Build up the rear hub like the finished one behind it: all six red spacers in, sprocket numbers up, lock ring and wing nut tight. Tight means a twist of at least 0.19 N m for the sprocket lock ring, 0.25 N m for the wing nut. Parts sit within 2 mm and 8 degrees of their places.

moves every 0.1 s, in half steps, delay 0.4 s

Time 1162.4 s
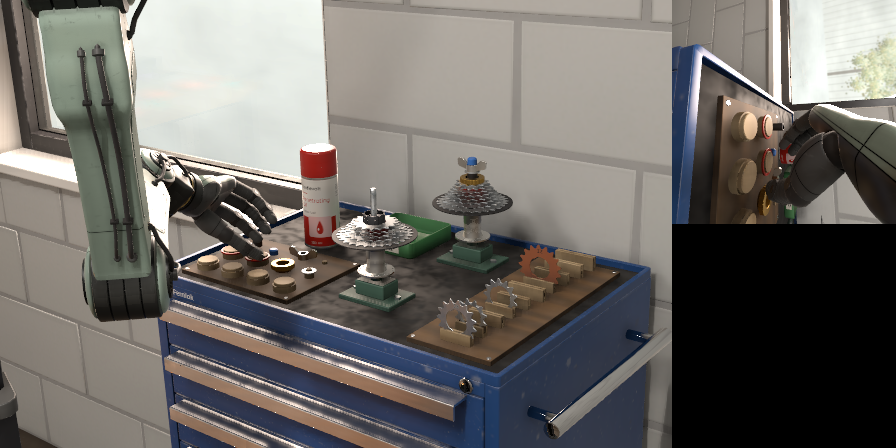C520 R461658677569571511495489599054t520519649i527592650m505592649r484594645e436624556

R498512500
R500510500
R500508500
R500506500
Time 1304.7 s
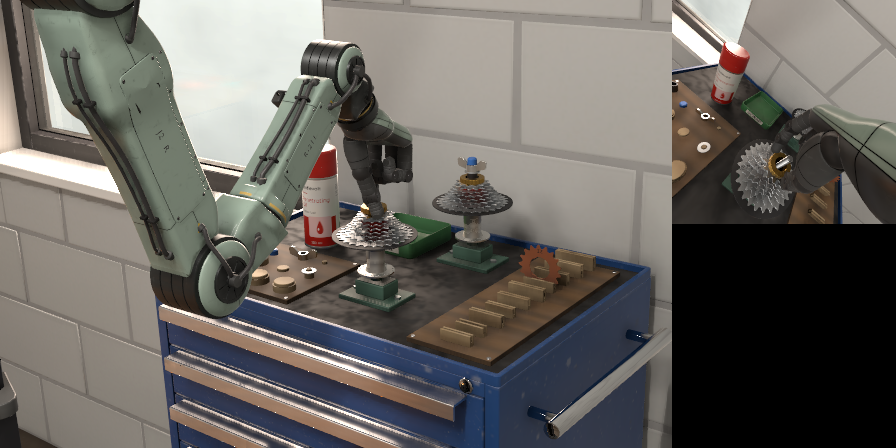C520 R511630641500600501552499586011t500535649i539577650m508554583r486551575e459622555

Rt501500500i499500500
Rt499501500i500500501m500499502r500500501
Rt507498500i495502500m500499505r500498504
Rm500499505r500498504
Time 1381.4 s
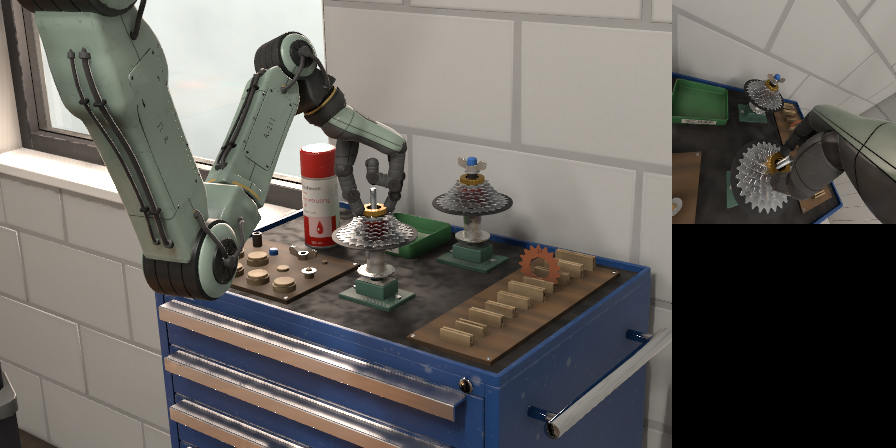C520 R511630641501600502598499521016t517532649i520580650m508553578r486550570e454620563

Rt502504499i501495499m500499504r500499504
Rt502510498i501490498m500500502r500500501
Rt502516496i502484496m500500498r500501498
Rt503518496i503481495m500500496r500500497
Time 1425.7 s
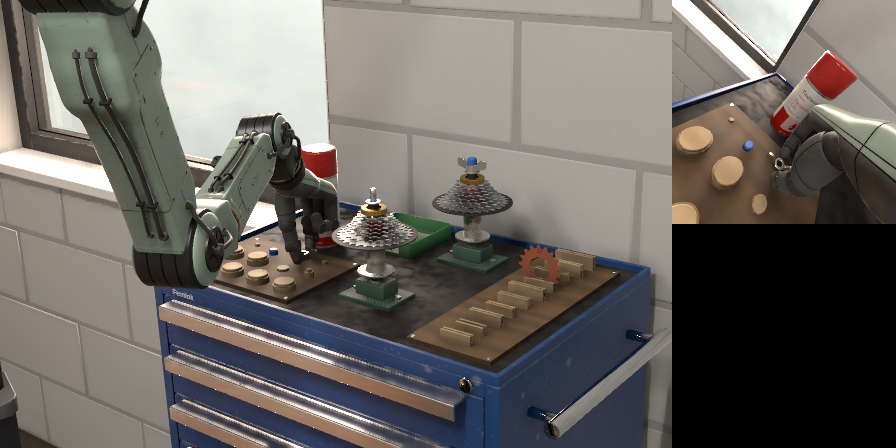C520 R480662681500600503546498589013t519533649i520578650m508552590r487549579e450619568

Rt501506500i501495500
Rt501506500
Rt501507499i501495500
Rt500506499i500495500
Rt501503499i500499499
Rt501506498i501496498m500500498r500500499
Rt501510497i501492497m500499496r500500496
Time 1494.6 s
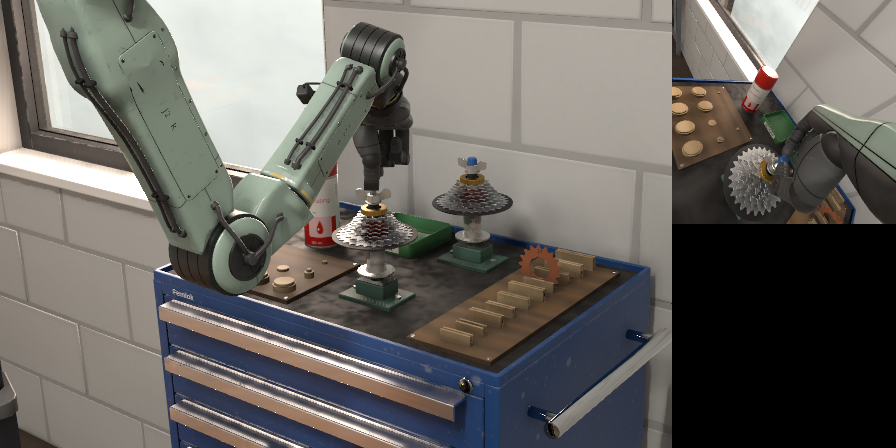C520 R512625641499600503513497599002t523540628i524569630m508553578r487551569e465615556

R498500498
hold
R500502500
R502504500
R502504500
R500504500
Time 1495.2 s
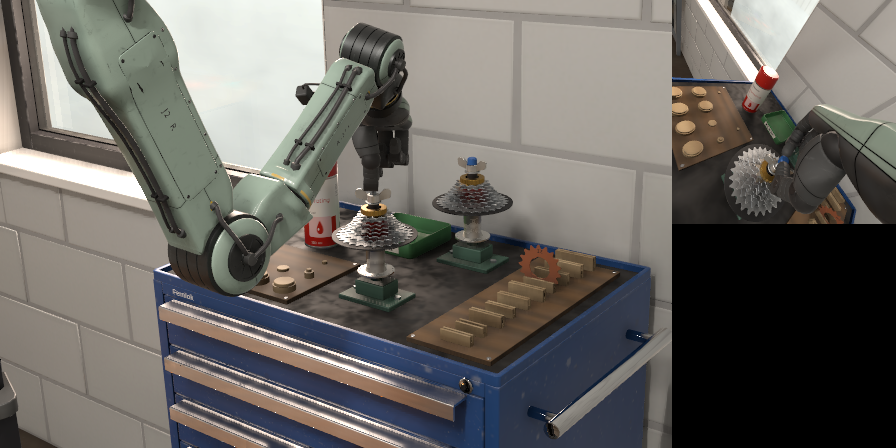C520 R511625641499600503513497599002t523540628i524569630m508553578r487551569e464615556

hold
R500504500
hold
R500502502
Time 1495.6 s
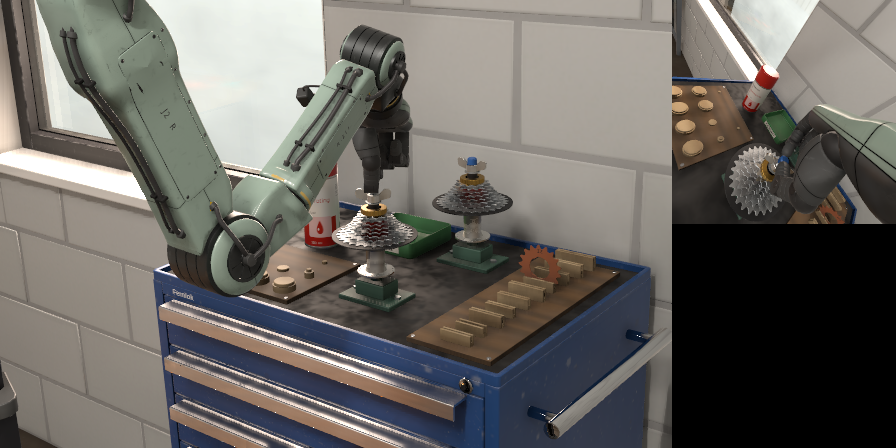C520 R512625641499600503513497599002t523540628i524569630m508553578r487551569e464616555

R500502502
R498504500
hold
R500504502
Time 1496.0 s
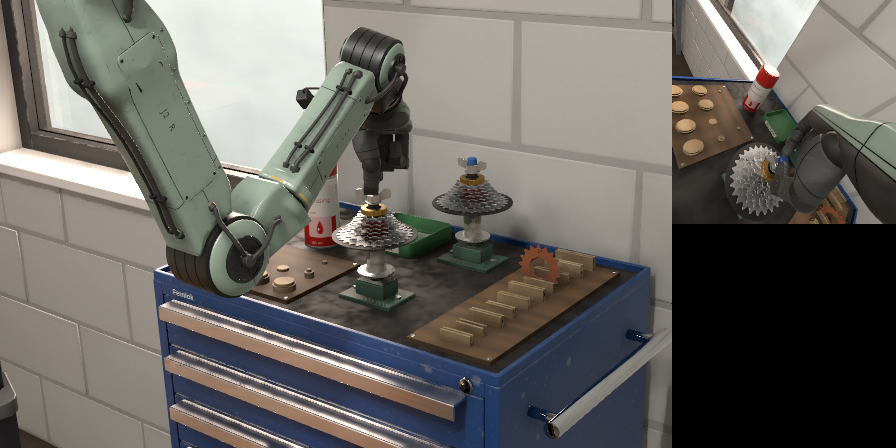C520 R512626641499600503513497599002t523540628i524569630m508553578r487551569e464616555

R500504502
R500504500
R500504500
hold
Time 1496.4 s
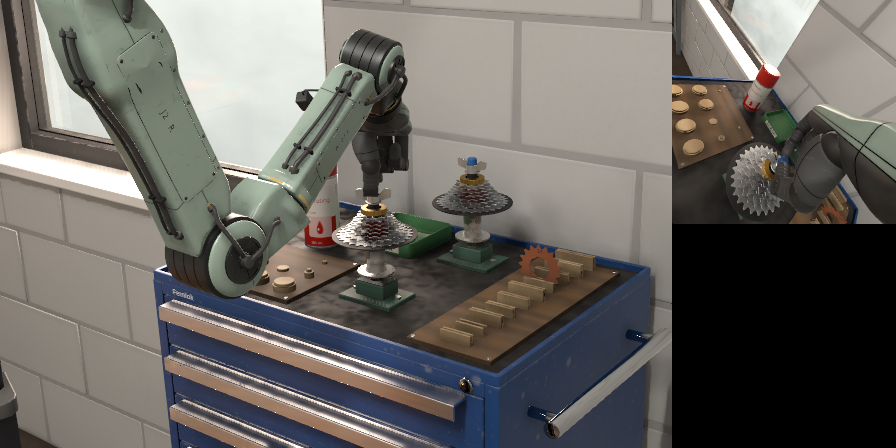C520 R512627641499600503513497599003t523539628i525568630m508553578r487551569e464616555

R500500500
hold
hold
hold
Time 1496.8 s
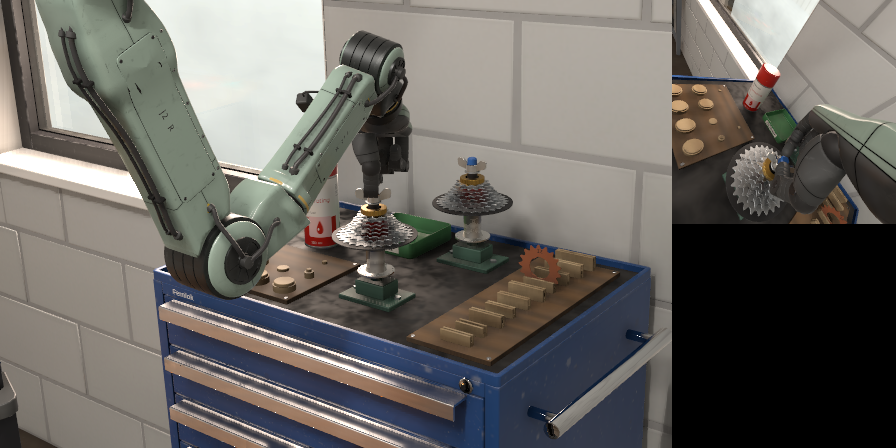C520 R512627641499600503513497599003t523539628i525568630m508553578r487551569e464616555

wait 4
R500502502
R500504502
hold
hold
R500504500
hold
hold
Rt500502500i500498500
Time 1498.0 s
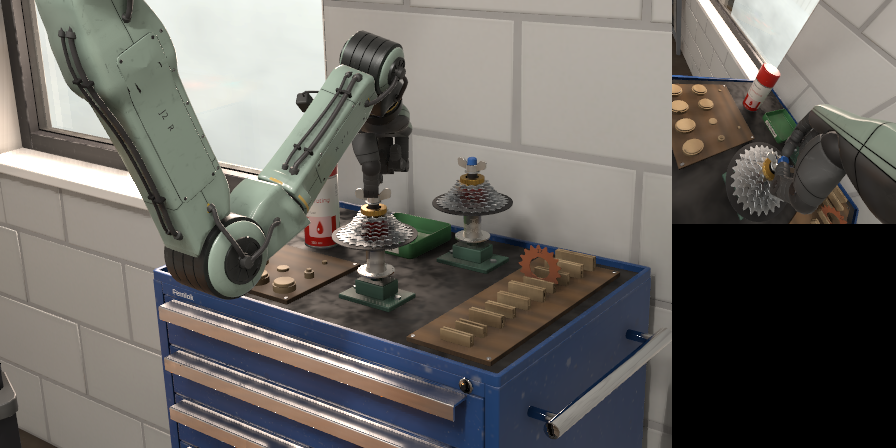C520 R512627641499600503513497599003t523539628i525568630m508553578r487551569e464616555

R500502502t500501500i500499500
Rt500499500i500501500
R500502500
Rt500499500i500501500
R502500500t500499500i500501500
R500496500t500496501i499504500
R500490500t500492501i499510500m500499504r500499504
R500486500t500494500m500500507r500499506
R500482502t499499499m500500507r500498507
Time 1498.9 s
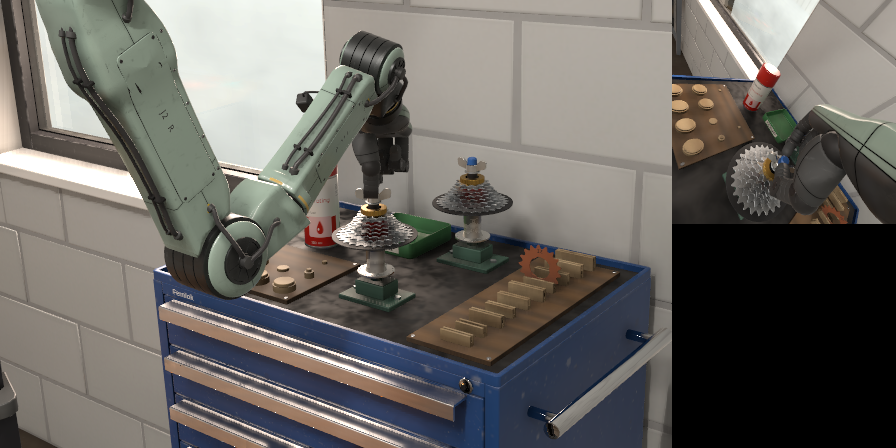C520 R512627641499600503513497599005t523537628i524570630m508553578r487551569e464616555

R500478502m500500506r500499506
R498478500t500502500m500500504r500499504
R498480500m499500503
R500482500
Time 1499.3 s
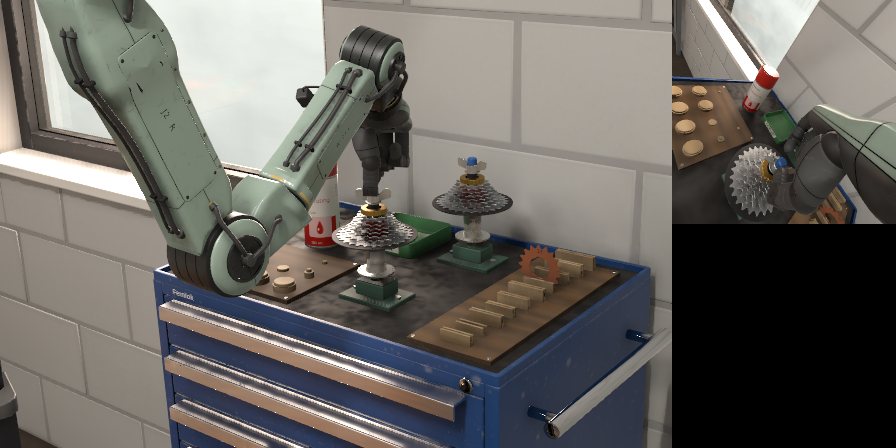C520 R512625641499600503513497599017t523530629i523579630m508552583r487550574e464616555

R500486500m500500501
R500490500
hold
hold
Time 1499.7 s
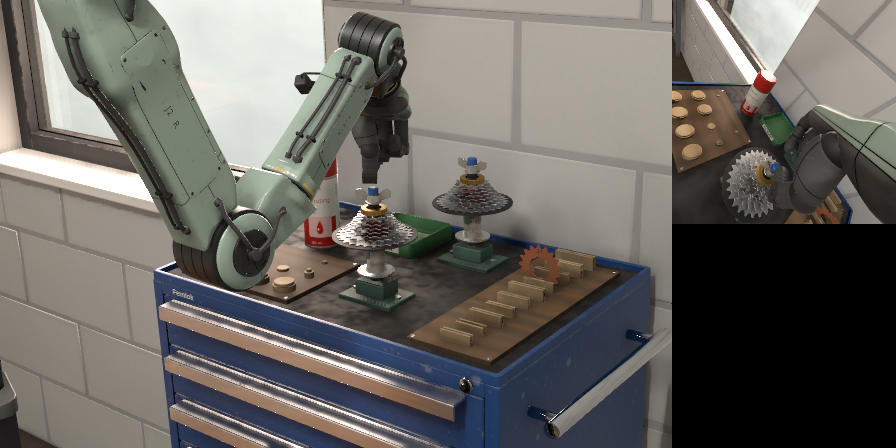C520 R511620641499600503513497599015t522532629i523580630m508552589r487548579e466614558

hold
R500502500t500503500i500497500
R500506498t500505500i500496500
R500510498i500496500
R502512498i501496500
R502512498i501496500
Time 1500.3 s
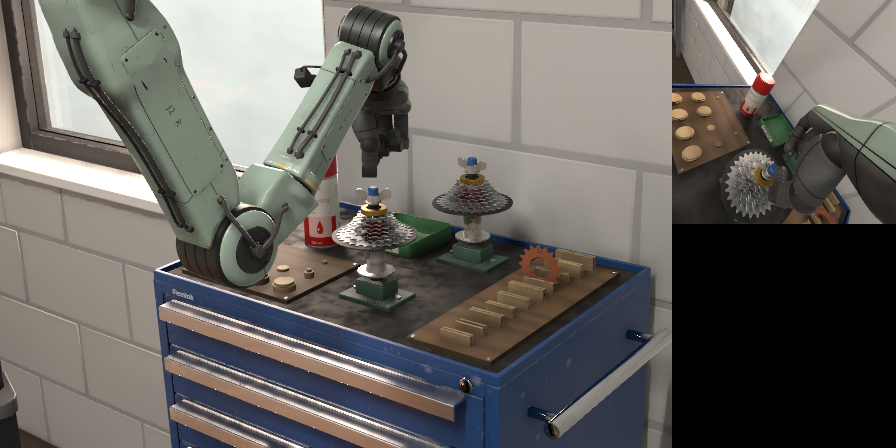C520 R511619641499600503513497599014t522533629i523580630m508552589r487548579e467614558

R502514500t500501500i501496500
R500512500t500502500i500496500
R500508500t500503500i500496500
R500504500t500503500i500496500
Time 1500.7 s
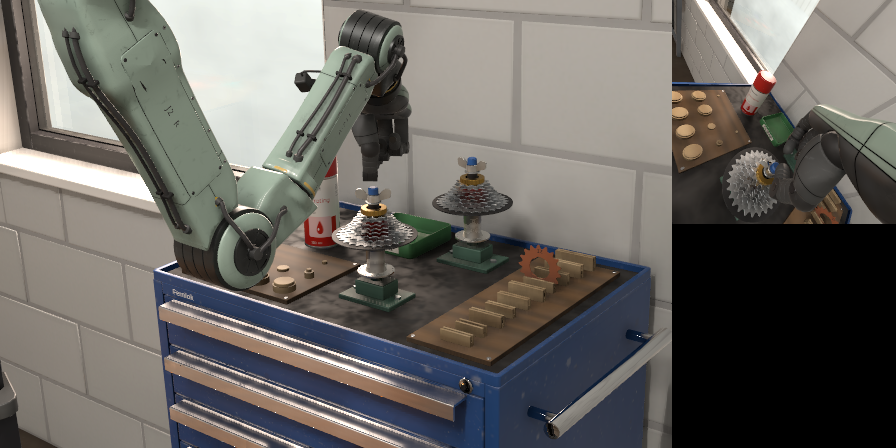C520 R512621641499600503513497599007t522538629i524575630m508552589r487548579e466615557

Rt500504500i501496500
Rt500504500i501496500
Rt500504500i500496500
Rt500504500i500496500
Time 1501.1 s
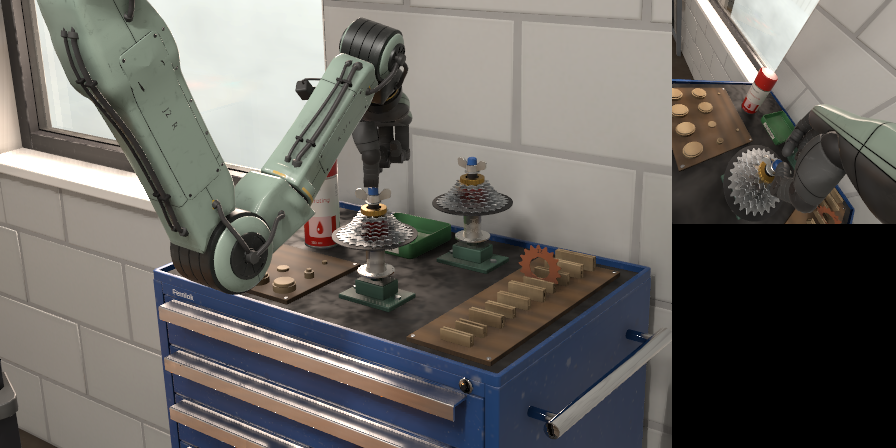C520 R512623641499600503513497599002t522540629i524569630m508552589r487548579e465615556

Rt500504500
R500502500t500504500
R500504500t500500499
R500504500t500502498i500497498m500500498r500500499
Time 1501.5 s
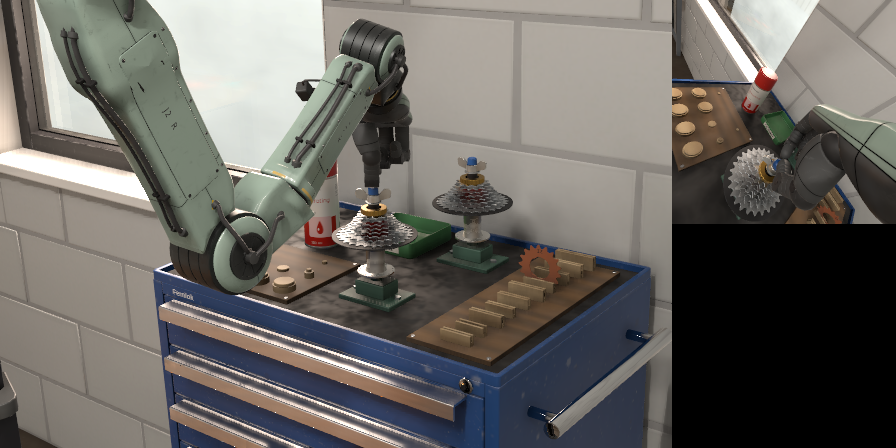C520 R512623641499600503513497599000t523544629i525565630m508552589r487548579e465615556

R500504500t500503498i501496498m500500496r500500496
R500504500i501496498
Rm500500496r500500496
R500502500m500500496r500500497
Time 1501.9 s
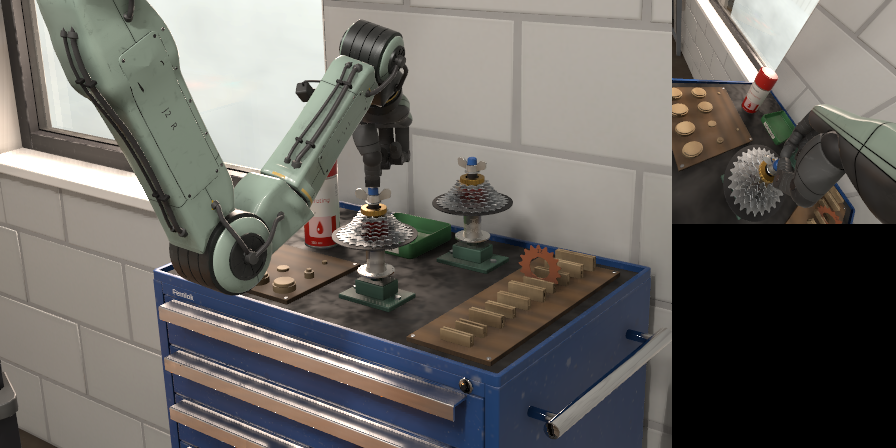C520 R512624641499600503513497599000t522547629i525563631m508552589r487548579e465615556

R500502500m500500496r500500497
R500502500m500500496r500501497
R500502498m500500497r500501497
R500504498m500501497r500501498
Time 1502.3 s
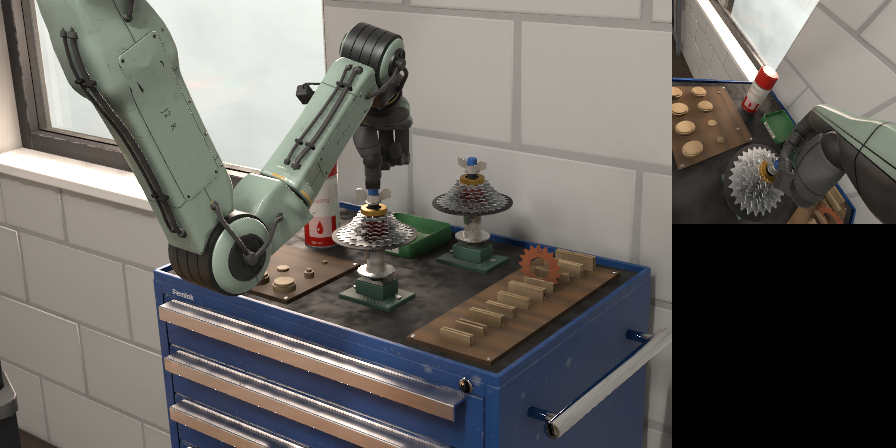C520 R512624641499600503513497599000t522547628i526562630m508553585r487549575e465615556

Rr500501498
R500506500r500501499
hold
R500508500
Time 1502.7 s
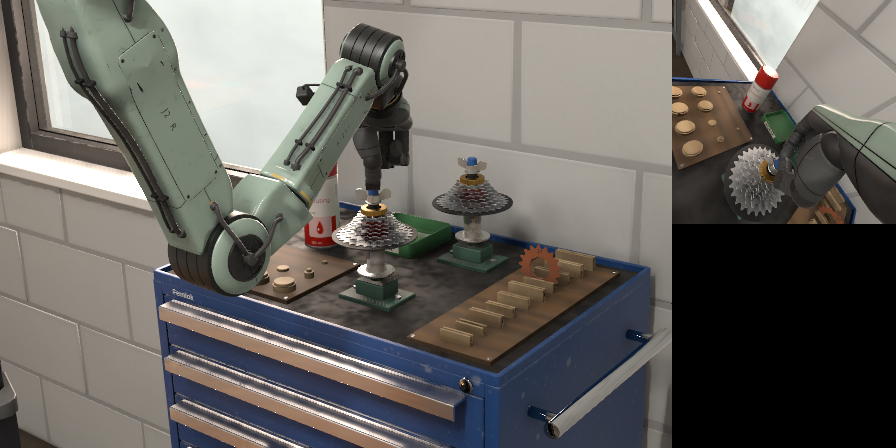C520 R512625641499600503513497599000t522547628i526562630m508553580r487549571e465615556

hold
R500510500
hold
R500500502
R500500500
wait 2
R500502500
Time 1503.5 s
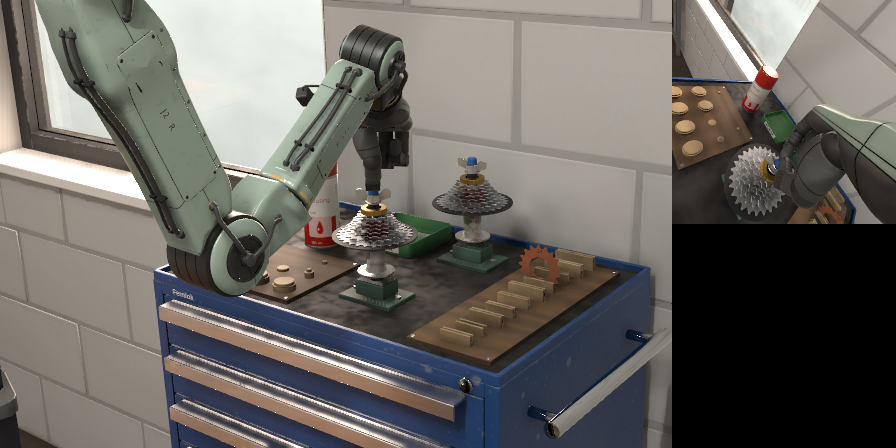C520 R512625641499600503513497599000t522547628i526562629m508554578r487551569e464616555

hold
hold
R500498500
R500494500
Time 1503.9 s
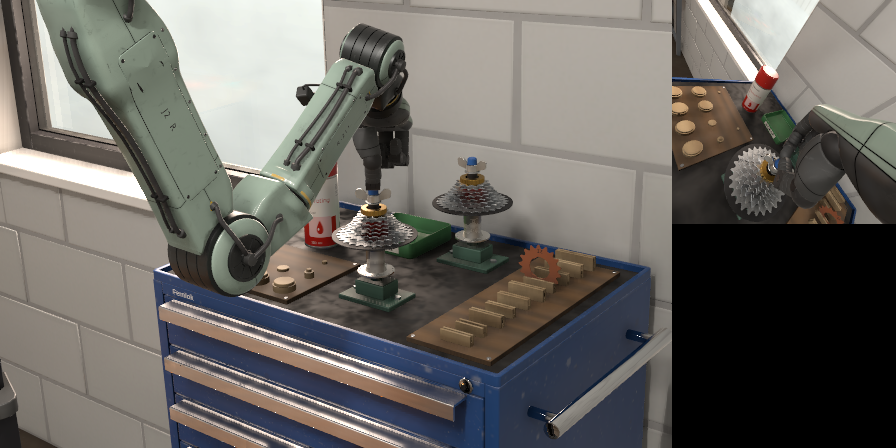C520 R512625641499600503513497599000t522547628i526562630m508554578r487551569e465616556

R500488500
R500486500
R500490500
R500494500
hold
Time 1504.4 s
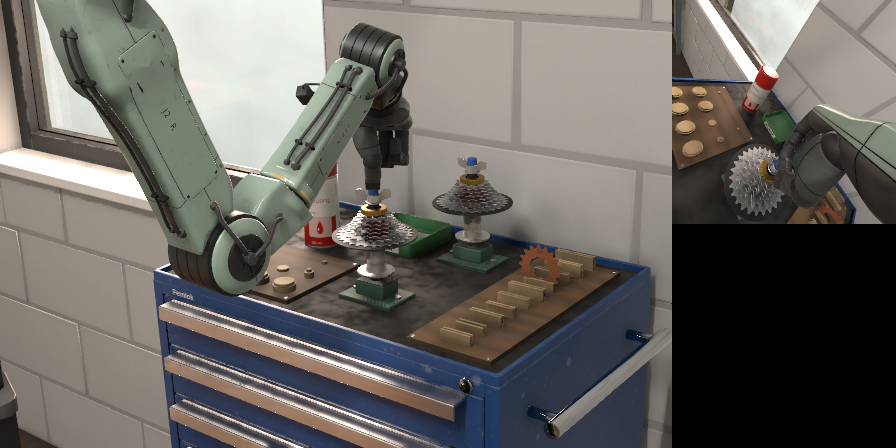C520 R512624641499600503513497599000t522547628i526562630m508554578r487551569e465615556

hold
R500488500i500497499
R502474498t500499503i499502504m500500501r500500501
R503464488504504498500t501483514i496519515m500500502r500499505
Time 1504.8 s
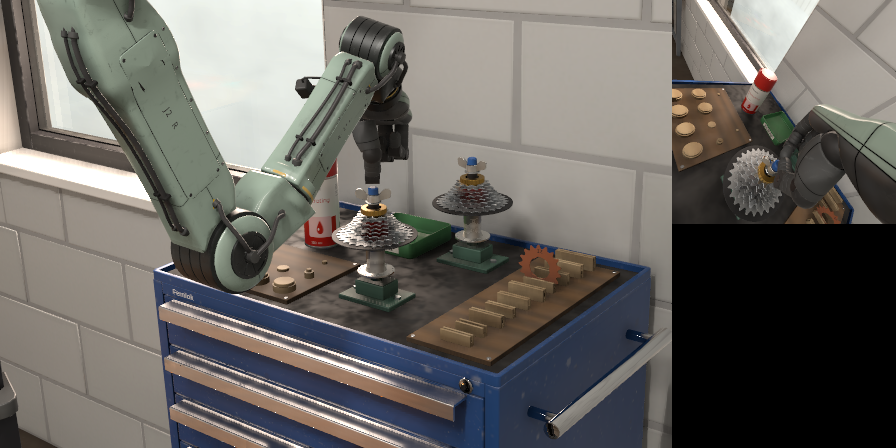C520 R512622641499600503513497599000t522547628i526562630m508554578r487551569e465615557

R505460477507512495500t497469518i495536518m500499508r500497508
R508470465511518495500t499467514i496537512m500499505r500498508
R511482456517522492500t499478506i498523504m500500507r500500505
R511492452519522492500t500489502m500500506
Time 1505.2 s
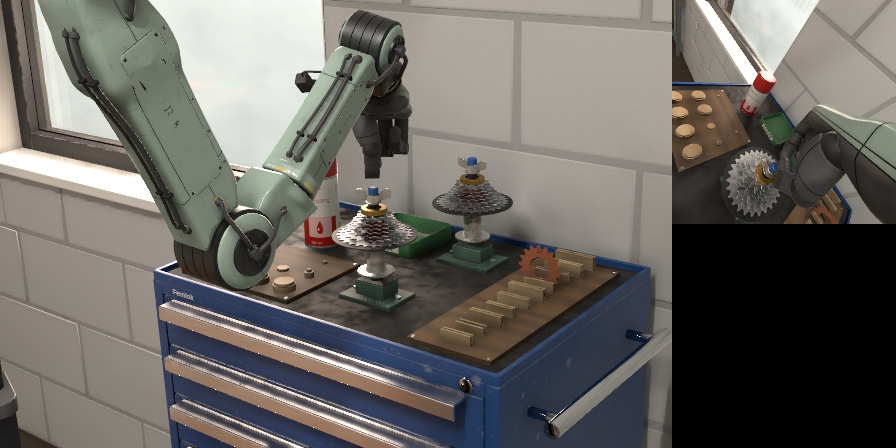C520 R512619641499600503513497599000t522547629i525563632m508554578r487551569e466614558

R510494450517524492500t499495500r500500501
R511494452517524492500
R511494454517524492500t499499500
R511494454517524492500
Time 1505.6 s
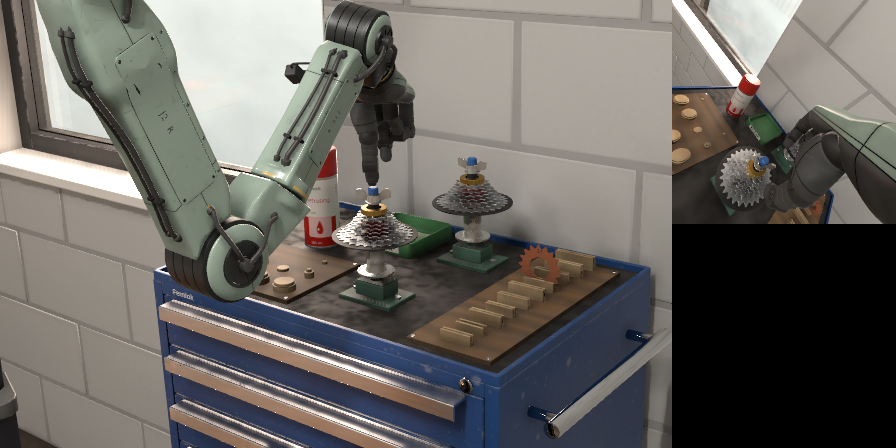C520 R514613634505599512525487596047t521512648i520603650m508553585r487548579e463617552

R511494454517524490500
R509494455517524490500
R509496455517522492500
R509496461515520492500
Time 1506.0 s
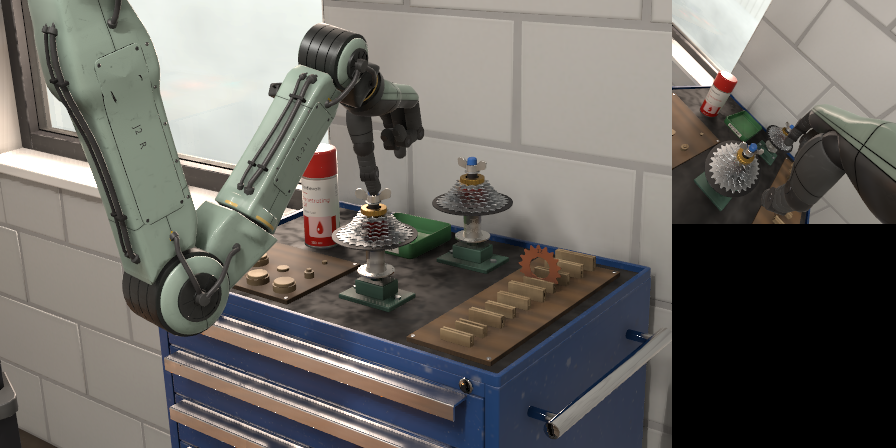C520 R516611624515596524541472587053t520507648i519605650m508552590r487548580e452621539

R509496471513516492500
R508498479509512495500
R504500485506510497500
hold
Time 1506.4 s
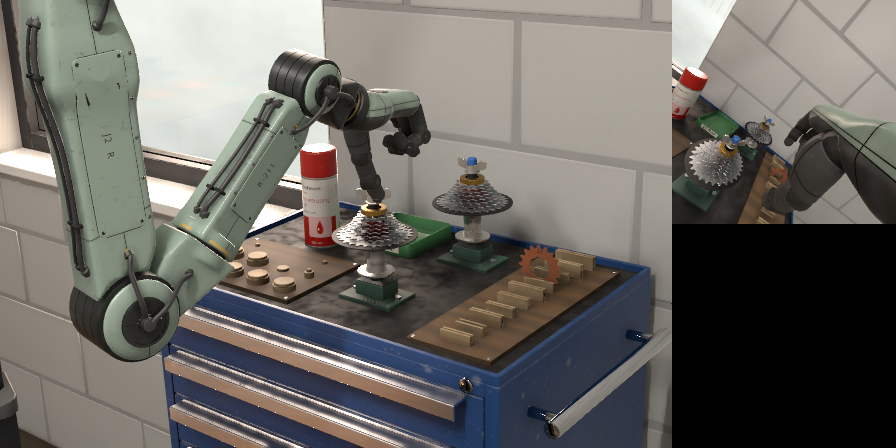C520 R519609614526591533553458573053t519507649i519605650m508552590r487548580e439623528

R500500498
hold
hold
hold
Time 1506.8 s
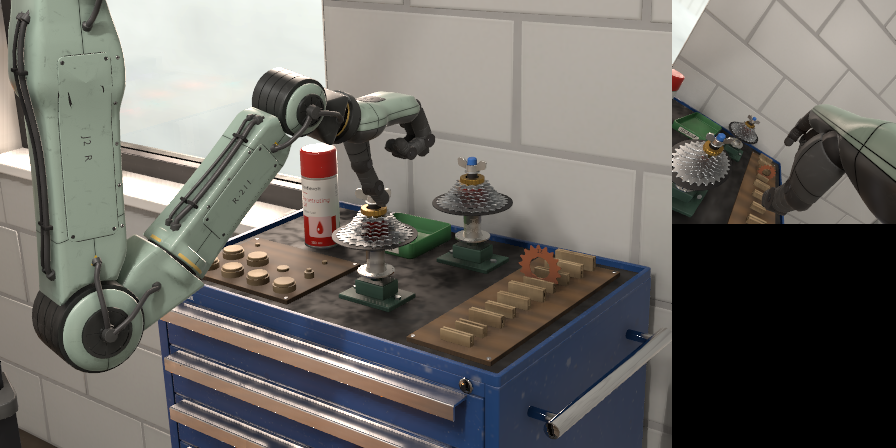C520 R521608609533587537559450564053t519507649i519605650m508552590r487548580e431622522

hold
hold
hold
hold
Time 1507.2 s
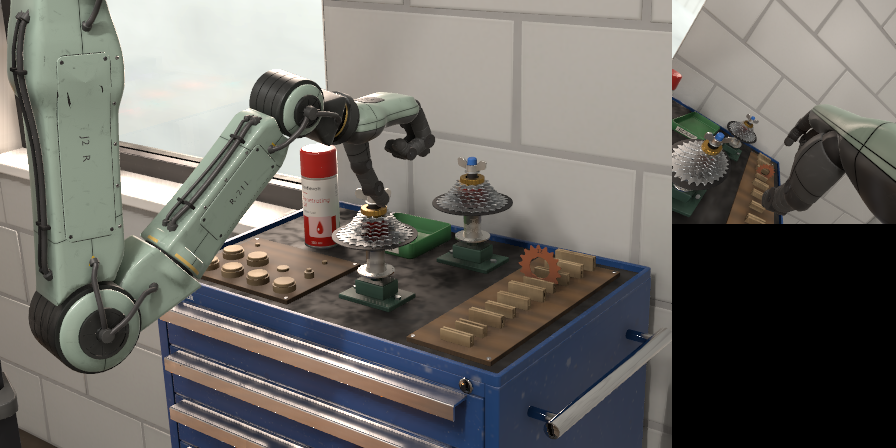C520 R521608609534587537559450564053t519507649i519605650m508552590r487548580e431622522

hold
hold
hold
hold
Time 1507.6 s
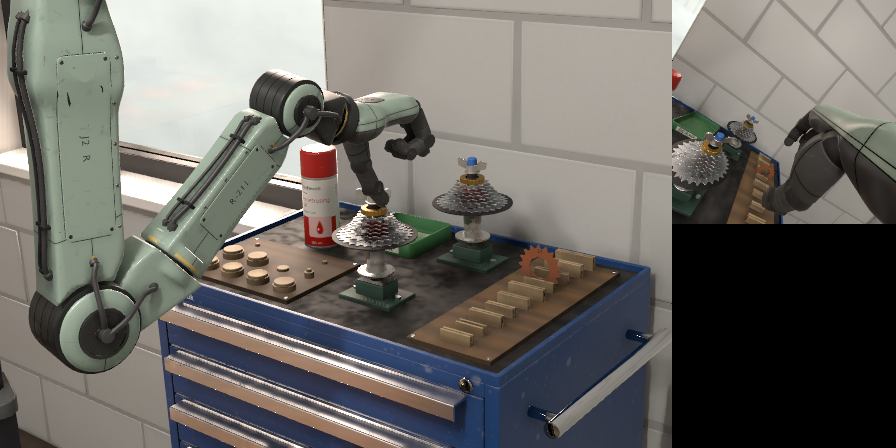C520 R521608609534587537559450564053t519507649i519605650m508552590r487548580e431622522

done
